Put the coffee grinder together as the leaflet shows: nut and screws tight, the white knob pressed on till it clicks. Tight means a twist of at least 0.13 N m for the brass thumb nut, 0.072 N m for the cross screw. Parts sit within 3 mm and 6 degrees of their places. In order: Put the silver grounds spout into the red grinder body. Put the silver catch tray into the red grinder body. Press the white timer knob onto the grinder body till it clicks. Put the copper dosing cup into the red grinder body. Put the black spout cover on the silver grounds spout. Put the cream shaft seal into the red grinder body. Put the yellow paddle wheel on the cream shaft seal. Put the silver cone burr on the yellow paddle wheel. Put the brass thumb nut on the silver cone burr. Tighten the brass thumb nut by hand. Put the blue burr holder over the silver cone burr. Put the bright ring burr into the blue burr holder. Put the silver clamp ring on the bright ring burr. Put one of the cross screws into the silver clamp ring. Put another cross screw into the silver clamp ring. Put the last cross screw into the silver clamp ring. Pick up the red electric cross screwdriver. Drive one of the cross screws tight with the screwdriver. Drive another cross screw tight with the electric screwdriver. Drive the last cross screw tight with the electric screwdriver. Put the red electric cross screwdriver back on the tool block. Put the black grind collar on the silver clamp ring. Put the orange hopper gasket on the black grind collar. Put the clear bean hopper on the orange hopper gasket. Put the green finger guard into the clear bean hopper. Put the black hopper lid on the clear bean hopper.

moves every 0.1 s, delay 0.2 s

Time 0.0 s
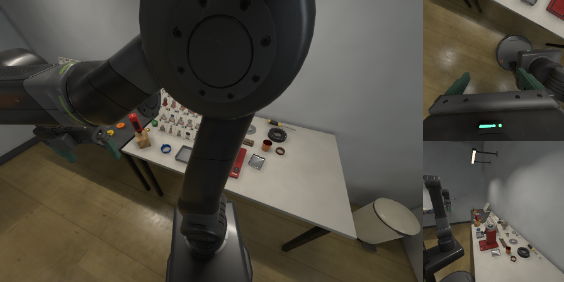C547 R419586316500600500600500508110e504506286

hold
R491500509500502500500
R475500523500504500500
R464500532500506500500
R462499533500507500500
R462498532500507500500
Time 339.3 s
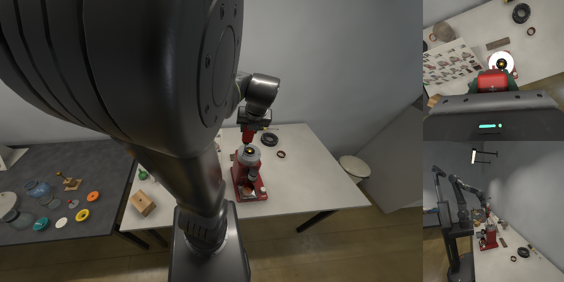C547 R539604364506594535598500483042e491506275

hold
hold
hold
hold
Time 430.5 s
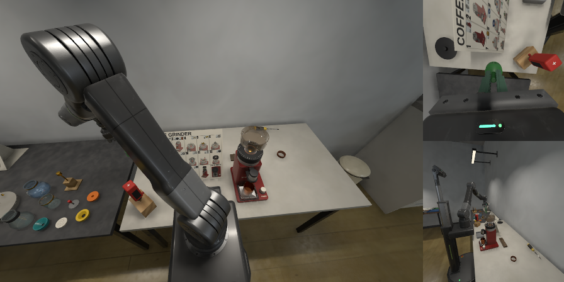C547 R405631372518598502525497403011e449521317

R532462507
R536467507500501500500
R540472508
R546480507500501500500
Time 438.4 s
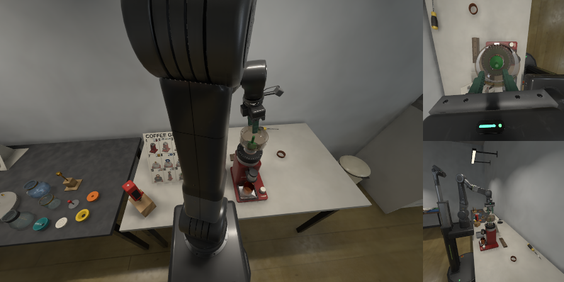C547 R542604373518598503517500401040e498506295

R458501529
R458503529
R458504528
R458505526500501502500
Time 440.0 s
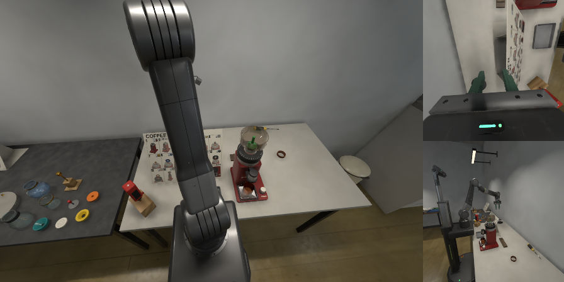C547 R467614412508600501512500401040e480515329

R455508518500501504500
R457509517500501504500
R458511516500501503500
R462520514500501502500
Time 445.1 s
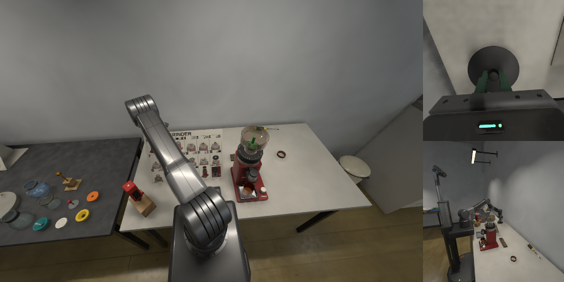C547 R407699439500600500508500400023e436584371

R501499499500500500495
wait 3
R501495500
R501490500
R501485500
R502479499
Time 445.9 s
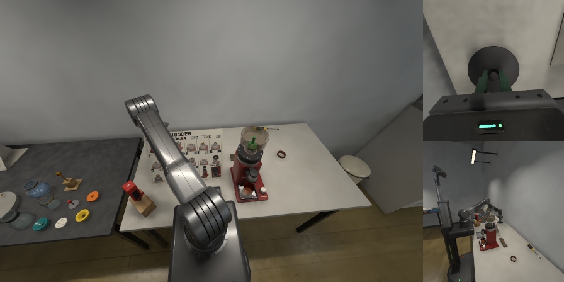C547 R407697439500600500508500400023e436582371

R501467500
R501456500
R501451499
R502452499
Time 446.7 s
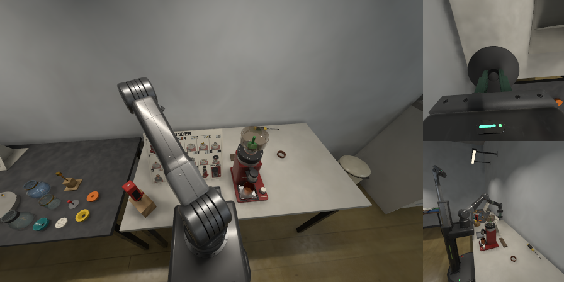C547 R408663439500600500508500400023e442561364

R508454497
R516457493
R524461489
R530466487
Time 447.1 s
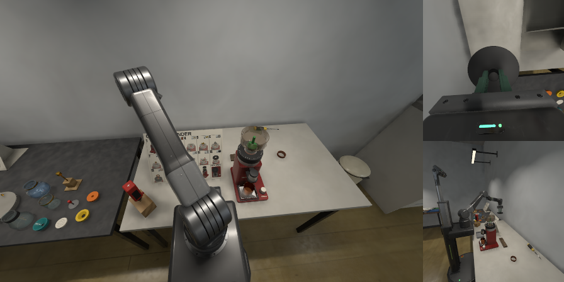C547 R411643438500600500508500400023e447550359

R533469486
R534469485
R534469484
R534470485
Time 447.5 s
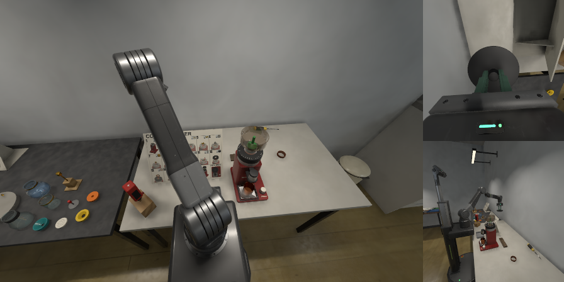C547 R424628432500600500508500400023e456537351

R534470486
R534471485
R537475483
R540480482
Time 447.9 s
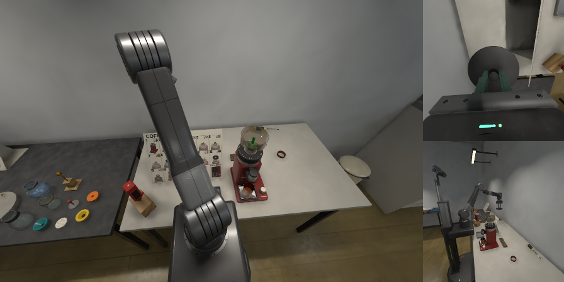C547 R439616426500600500508500400023e466526343

R542485481
R544490480
R544492480
R543491480
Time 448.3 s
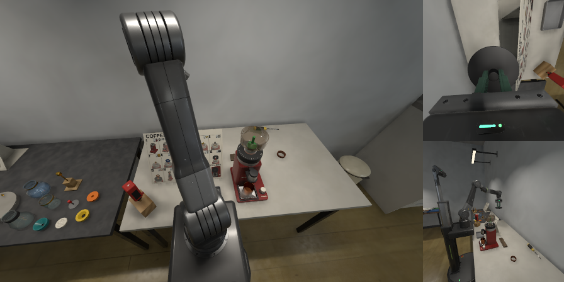C547 R455609419500600500508500400023e474520335

R542490481
R541490481
R542490481
R543489481
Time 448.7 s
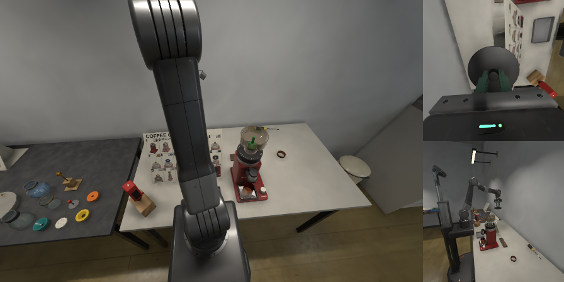C547 R476605410500600500508500400023e485513324

R543489481
R542489481
R542489481
R542490481
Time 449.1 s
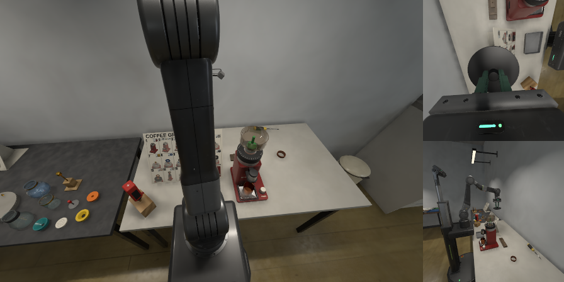C547 R494601402500600500508500400023e492509315

R542491481
R543492480
R542495477
R540498475
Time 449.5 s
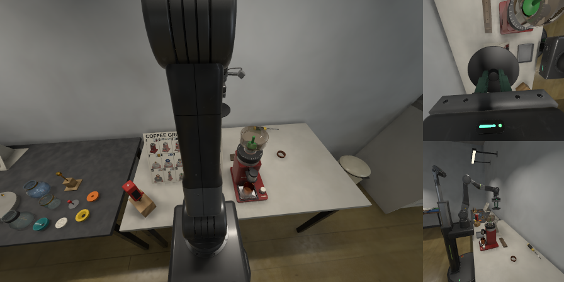C547 R513597393499600500508500400023e496507308

R539500474
R539501474
R538504472
R536506472
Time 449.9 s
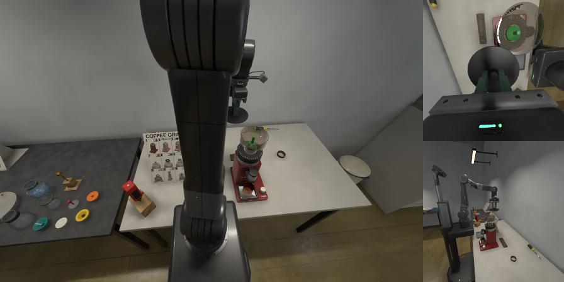C547 R531597382499600500508500400023e499506302

R532508475
R526510479
R519512483
R512514486
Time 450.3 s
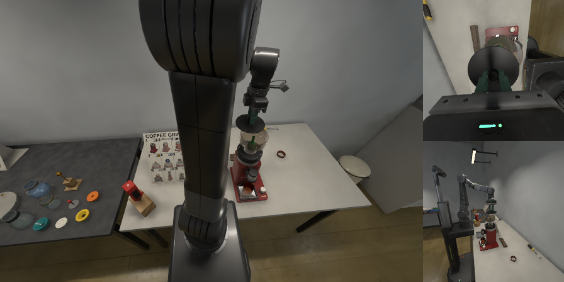C547 R545601371499600500508500400023e500506299

R506513492
R501511497
R499506499
hold
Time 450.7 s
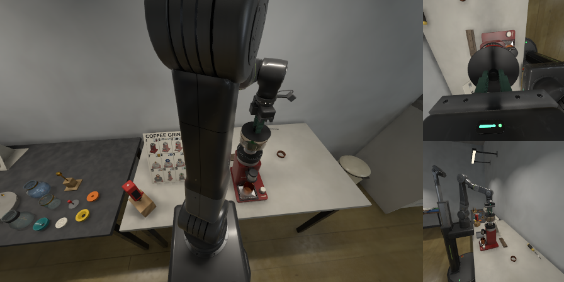C547 R549607367500600500508500400023e501506300

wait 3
R500500500
hold
R499500500
R499501500
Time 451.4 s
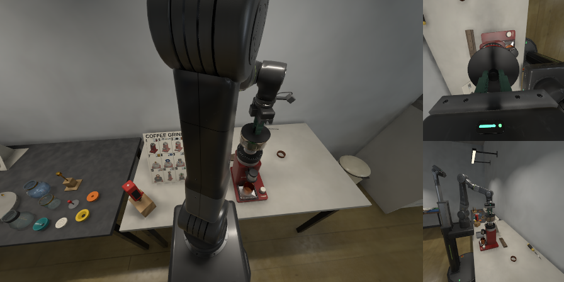C547 R549607367500600500508500400023e502506300

R498502500
R498502499
R499502499
R499501500
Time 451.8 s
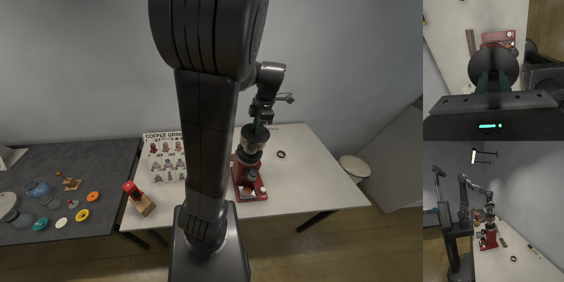C547 R548608367500600500508500400023e502506300

hold
hold
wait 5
R498500499
hold
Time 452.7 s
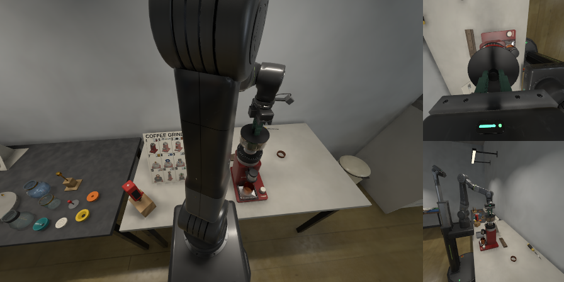C547 R548608368500600500508500400023e502506300

R499500500
hold
hold
R499500499
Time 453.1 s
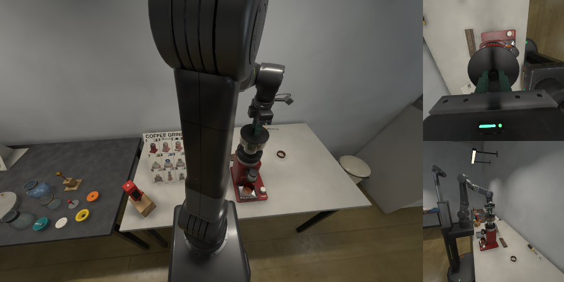C547 R548609368500600500508500400023e502506300

R499501499
R500501500
R500502500
R500502500
R500502499
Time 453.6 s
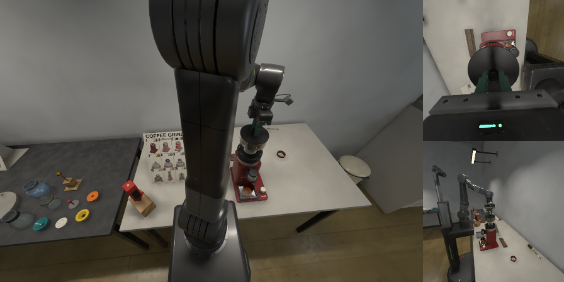C547 R548609368500600500508500400023e502506301

hold
hold
hold
hold
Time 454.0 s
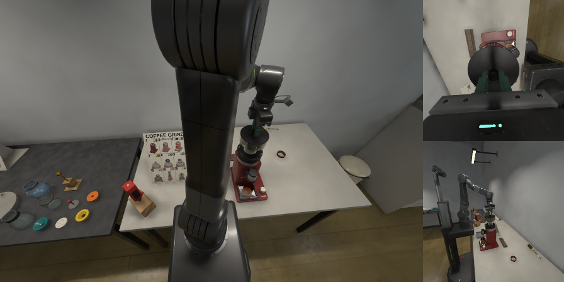C547 R548610368500600500508500400023e502506301

hold
R499500500500500500522
hold
hold
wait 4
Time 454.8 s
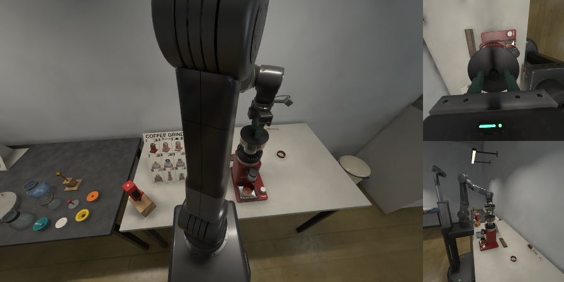C547 R548610368500600500508500400045e502506301

hold
R500494499
R500487499
R500478500
R499471500500500500540
R495471499500500500540
R489475500500500500540
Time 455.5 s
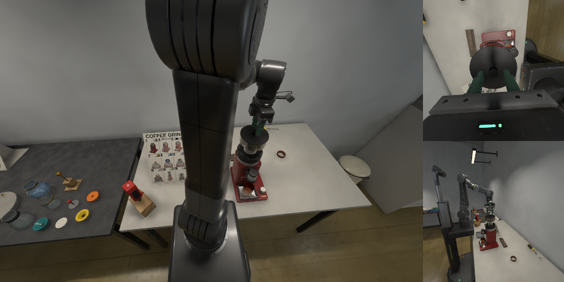C547 R548603368500600500508500400045e500506297

R477479503500500500540
R466482506500500500535
R459488508
R457494509
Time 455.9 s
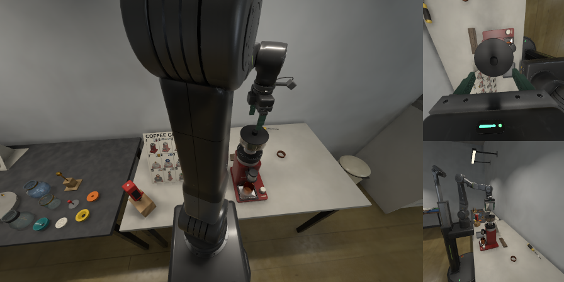C547 R541593369500600500508500400085e497505291

R457497509
R458497509
R457497509
R458497510
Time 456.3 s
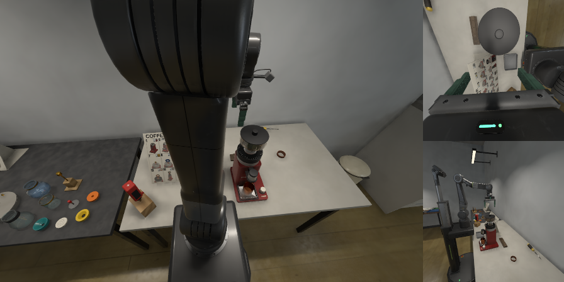C547 R525590372501600500508500400110e496505288

R462497509
R466498508
R472498506
R478499505
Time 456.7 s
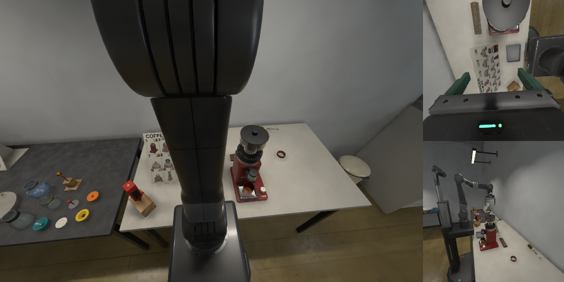C547 R505588377501600500508500400110e496505288

R483499504
R488499503
R494499502
hold
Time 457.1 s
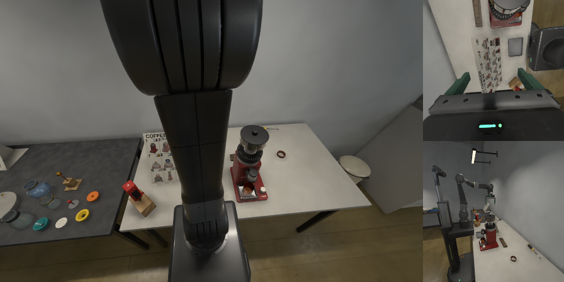C547 R496588379500600500508500400110e496505290

R500500499
hold
hold
R500500500
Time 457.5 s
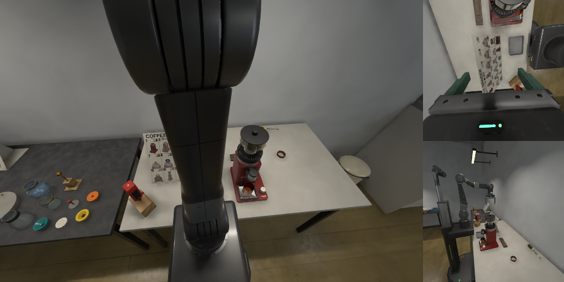C547 R495588379500600500508500400110e496505290

hold
hold
R501500500
hold
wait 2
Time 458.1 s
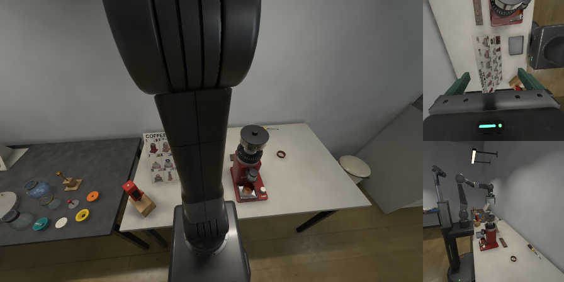C547 R495588380500600500508500400110e496505290

hold
hold
hold
hold
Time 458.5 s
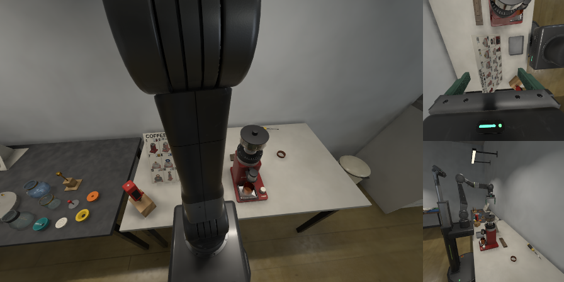C547 R495588380500600500508500400110e496505290

hold
hold
hold
hold
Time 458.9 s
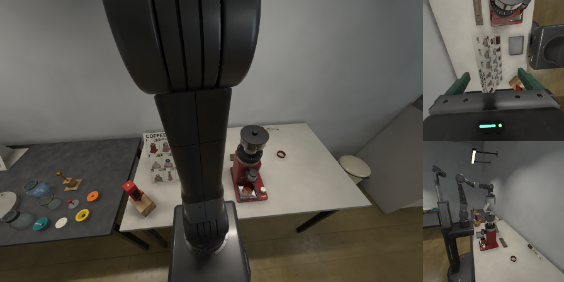C547 R495588380500600500508500400110e496505290

done
